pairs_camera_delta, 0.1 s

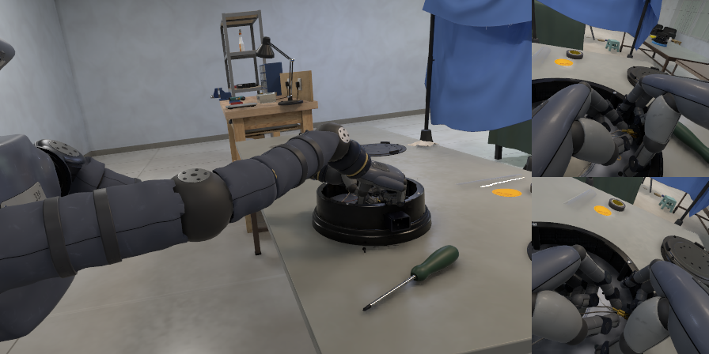R 258 65 797, 19 82 53, 98 -22 -2, 59, tips 15 -5 124, 15 94 127, 6 44 74, -11 40 65, -22 39 60. L 244 51 802, 37 72 -58, -92 35 -15, 0, tips 15 -38 123, 16 -56 125, 6 -43 73, -10 -40 65, -21 -39 58. Camera 368, -11 -96 -27

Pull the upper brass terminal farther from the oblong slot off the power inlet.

R: position x=+2 y=+19 z=+8 rotation rx=+1.3 ry=-0.8 rz=+2.2 grip=+1 thumb thumb_x=+0 thumb_y=+1 thumb_z=+0 index index_x=-1 index_y=+5 index_z=-2 middle middle_x=+0 middle_y=+0 middle_z=+1 ring ring_x=+1 ring_y=+0 ring_z=+2 little little_x=+1 little_y=+0 little_z=+0 | L: position x=+4 y=+3 z=+2 rotation rx=-0.1 ry=+0.0 rz=+0.2 grip=+1 thumb thumb_x=+0 thumb_y=+3 thumb_z=+1 index index_x=+0 index_y=-3 index_z=+1 middle middle_x=+0 middle_y=+0 middle_z=+0 ring ring_x=+0 ring_y=+0 ring_z=+0 little little_x=+0 little_y=+0 little_z=+1
